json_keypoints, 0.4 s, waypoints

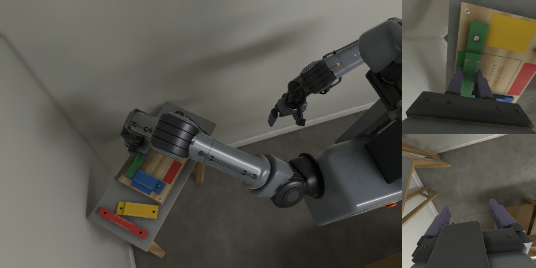R 314 64 195, 0 0 -100, 0 -100 0, 94. L 379 622 60, 0 0 -100, -69 -72 0, 29. Base. Camera -110 548 1132, 43 -15 -89, -28 -96 3
{"right": {"points": [314.3, 63.7, 315.0, 314.3, 120.7, 195.1, 314.3, 6.7, 195.0]}, "left": {"points": [379.5, 622.4, 179.7, 362.6, 604.7, 59.7, 396.3, 640.2, 59.7]}, "base": [0.0, 0.0, 0.000]}

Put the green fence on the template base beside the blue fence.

{"right": {"points": [314.4, 63.4, 315.1, 314.4, 120.4, 195.1, 314.4, 6.4, 195.1]}, "left": {"points": [379.0, 622.5, 177.7, 372.5, 615.0, 57.7, 386.4, 629.9, 57.8]}, "base": [-0.4, 0.7, 0.000]}
